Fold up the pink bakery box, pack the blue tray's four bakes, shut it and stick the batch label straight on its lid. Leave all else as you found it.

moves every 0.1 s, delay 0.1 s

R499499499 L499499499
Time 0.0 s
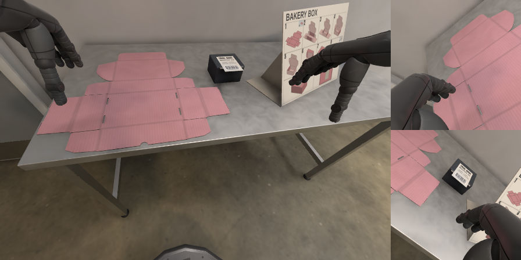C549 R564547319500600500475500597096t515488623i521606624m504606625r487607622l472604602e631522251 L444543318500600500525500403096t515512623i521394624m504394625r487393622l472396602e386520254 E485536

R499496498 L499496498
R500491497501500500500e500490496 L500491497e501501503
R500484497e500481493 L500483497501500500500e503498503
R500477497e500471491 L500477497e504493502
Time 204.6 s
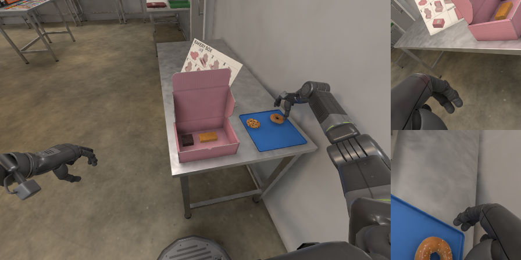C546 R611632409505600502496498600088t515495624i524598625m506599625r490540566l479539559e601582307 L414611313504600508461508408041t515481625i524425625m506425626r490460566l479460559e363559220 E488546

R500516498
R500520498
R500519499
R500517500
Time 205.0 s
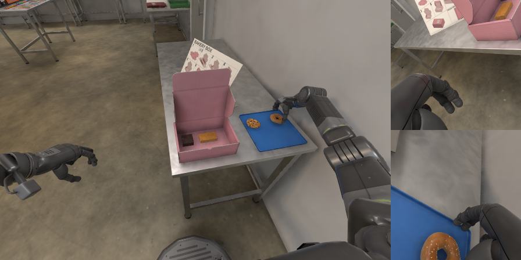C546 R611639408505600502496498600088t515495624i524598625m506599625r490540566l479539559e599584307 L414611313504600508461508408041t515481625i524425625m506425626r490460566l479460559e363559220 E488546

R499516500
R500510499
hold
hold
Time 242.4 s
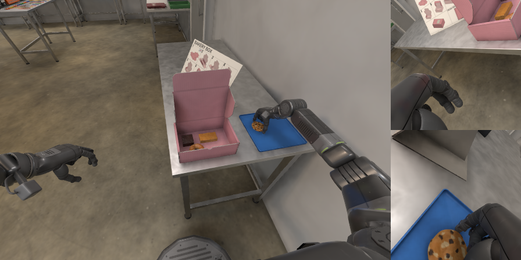C546 R583644396500600500471500596050t514502626i515591628m506544567r490540559l479541554e605593297 L414611313504600508461509408041t515481625i524425625m506425626r490460566l479460559e363560220 E488546

R500505500t501510500i500494500l500501498
Rt501510500i500493500m500501498r499501499
R500504500t501511500i501492501l500501499
Ri501492500r499502499
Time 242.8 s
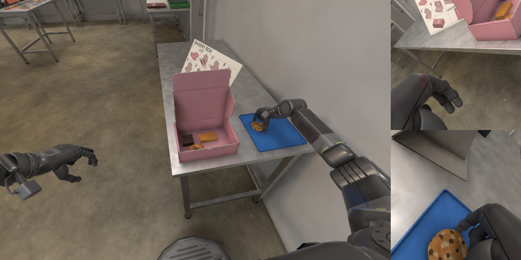C546 R583644396500600501471499596047t515506625i515590627m506545563r490541557l478541551e605593297 L414611313504600508461509408041t515481625i524425625m506425626r490460566l479460559e363560220 E488546

R501503499i501491500
R501502499
Rt500511499i500491500
R500501499
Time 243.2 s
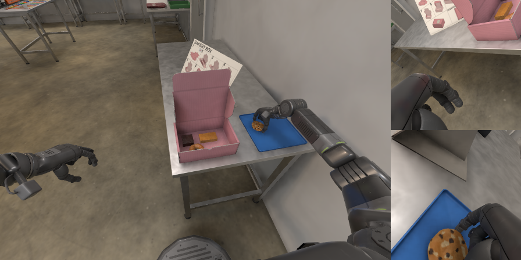C546 R583644396500600500471500596045t515507625i515589627m506545563r490543556l478542551e605592297 L414611313504600508461508408041t515481625i524425625m506425626r490460566l479460559e363560220 E488546

hold
Rt501512500i501488500
hold
hold
R501500499
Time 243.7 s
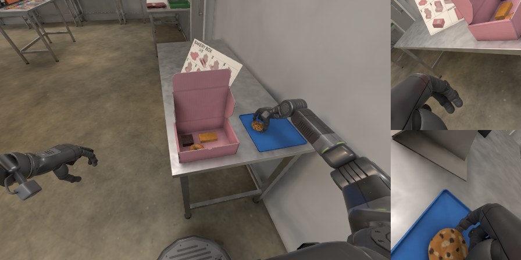C546 R583644395500600501471499596045t515507625i516589626m506545563r490543556l478542551e605593296 L414611313504600508461508408041t515481625i524425625m506425626r490460566l479460559e363560220 E488546

R501499499
R501498498
hold
R500497498
R500497498t500513499i500488500
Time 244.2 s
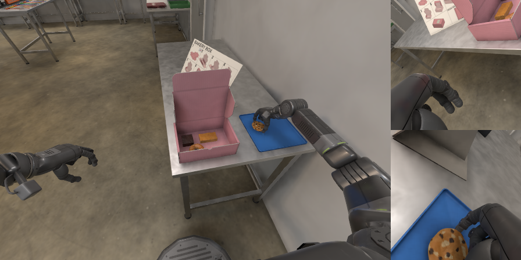C546 R583644395500600500471500596045t515507625i516589626m506545563r490543556l478542551e606592296 L414611313504600508461508408041t515481625i524425625m506425626r490460566l479460559e363560220 E488546

R500496498
hold
R500497498
R501497498
